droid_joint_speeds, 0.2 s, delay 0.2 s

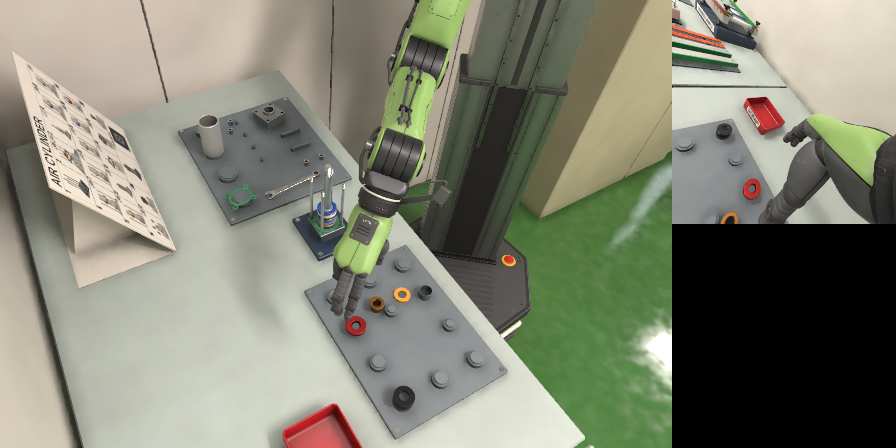R joints 24 13 78 -67 20, 617 -288 149, 0 0 -100, 93 -36 0, 96, tips 15 -12 123, 23 104 125, 6 107 125, -10 41 66. Torso joints 918. Base. Camera 1102 -274 881, -63 -8 -77, -16 99 3

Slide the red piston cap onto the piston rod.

[-0.01, -0.01, -0.22, 0.25, -0.03, 0.23, 0.001, 0.029, 0.005, -0.002, -0.021, 0.004, 0.000, -0.036, 0.000, 0.000, 0.000, 0.000, 0.000, 0.000, 0.000, 0.00]
